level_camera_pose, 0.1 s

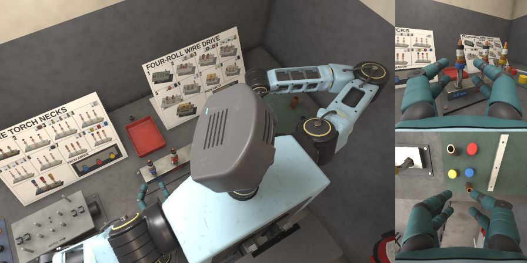R 156 882 544, -1 100 0, 85 1 53, 30, tips 18 -23 131, 19 23 131, -19 23 131, -19 -23 132. L -172 959 336, -11 -22 97, 99 0 11, 42, tips 19 29 131, 19 -30 132, -19 -29 131, -19 29 131. Base. Camera 1079, -2 86 50, 100 2 0
R539720386499600500585501553030t500500500i500500500m500500500r500500500 L457740334489478597599500511042t500500500i500500500m500500500r500500500 B500500500

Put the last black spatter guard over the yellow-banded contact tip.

R555724393500600500585500553030m500500501
